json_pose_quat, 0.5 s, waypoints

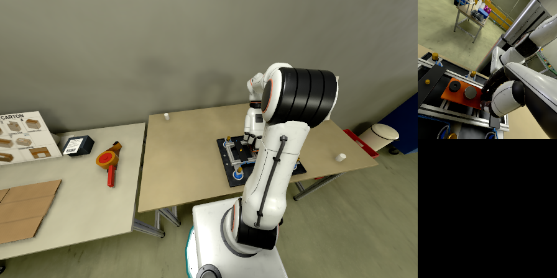R 416 -185 134, 0 -1 -100, -98 20 0, 21, tips 20 46 177, 34 88 178, 9 88 179, -14 57 92, -30 56 83. Base. Camera 16 142 725, 62 -12 -78, -19 -98 0
{"arm": {"position": [0.416, -0.185, 0.134], "rotation": [0.005, 0.631, -0.776, 0.004], "gripper": 0.021, "thumb": [0.020, 0.046, 0.177], "index": [0.034, 0.088, 0.178], "middle": [0.009, 0.088, 0.179], "ring": [-0.014, 0.057, 0.092], "little": [-0.030, 0.056, 0.083]}, "base": [0.000, 0.000, 0.000]}

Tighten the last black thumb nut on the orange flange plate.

{"arm": {"position": [0.414, -0.187, 0.133], "rotation": [0.002, 0.332, -0.943, -0.001], "gripper": 0.006, "thumb": [0.025, 0.064, 0.171], "index": [0.032, 0.080, 0.176], "middle": [0.009, 0.076, 0.173], "ring": [-0.014, 0.058, 0.084], "little": [-0.029, 0.058, 0.076]}, "base": [0.000, 0.001, 0.000]}
